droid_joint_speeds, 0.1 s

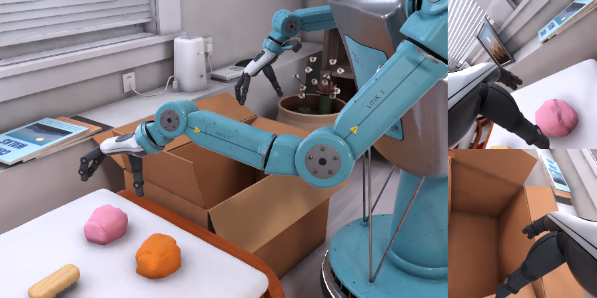R joints -45 40 49 143 53 -58 12, 328 -414 578, -16 0 -99, 99 0 -16, 96, tips 15 -12 123, 21 106 124, 4 106 125. L joints 57 -4 -31 74 0 -50 15, 729 -7 537, 25 -10 -96, -91 33 -27, 96, tips 15 12 123, 21 -106 124, 4 -106 125. Torso joints 22. Camera 618 868 989, -13 -91 -40, -99 14 0

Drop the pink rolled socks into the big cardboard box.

[-0.03, -0.01, 0.05, 0.02, 0.04, 0.02, -0.01, 0.00, 0.000, 0.000, 0.000, 0.000, 0.000, 0.000, 0.000, 0.000, 0.000, -0.04, -0.07, 0.12, 0.13, -0.06, -0.05, -0.13, 0.00, 0.000, 0.000, 0.000, 0.000, 0.000, 0.000, 0.000, 0.000, 0.000, -0.029]
